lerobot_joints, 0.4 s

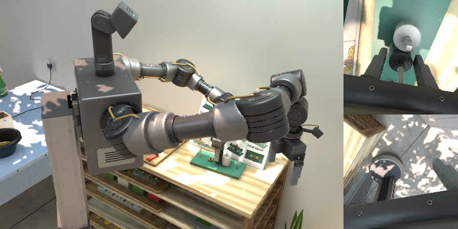R joints 121 42 -115 97 -84 22 141, 533 -353 373, 0 0 -100, 0 -100 0, 110. L joints 80 14 -111 67 -65 0 99, 583 172 61, 0 0 -100, -72 -70 0, 49. Torso joints 897. Base. Camera -66 -1075 1029, 27 84 -47, 95 -30 2
{"right_j1.pos": 120.6, "right_j2.pos": 41.8, "right_j3.pos": -114.7, "right_j4.pos": 96.6, "right_j5.pos": -84.1, "right_j6.pos": 21.9, "right_j7.pos": 141.1, "right_grip.pos": 100, "left_j1.pos": 80.0, "left_j2.pos": 14.3, "left_j3.pos": -110.9, "left_j4.pos": 67.1, "left_j5.pos": -64.8, "left_j6.pos": -0.1, "left_j7.pos": 98.7, "left_grip.pos": 45, "t1.pos": 896.6, "forward.pos": 0.0, "left.pos": 0.0, "turn_left.pos": 0.0}

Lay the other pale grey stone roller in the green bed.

{"right_j1.pos": 120.6, "right_j2.pos": 41.8, "right_j3.pos": -114.7, "right_j4.pos": 96.7, "right_j5.pos": -84.1, "right_j6.pos": 21.8, "right_j7.pos": 141.1, "right_grip.pos": 100, "left_j1.pos": 82.3, "left_j2.pos": 15.6, "left_j3.pos": -109.4, "left_j4.pos": 70.5, "left_j5.pos": -67.4, "left_j6.pos": 0.0, "left_j7.pos": 100.4, "left_grip.pos": 45, "t1.pos": 896.7, "forward.pos": 0.3, "left.pos": 0.0, "turn_left.pos": 0.0}
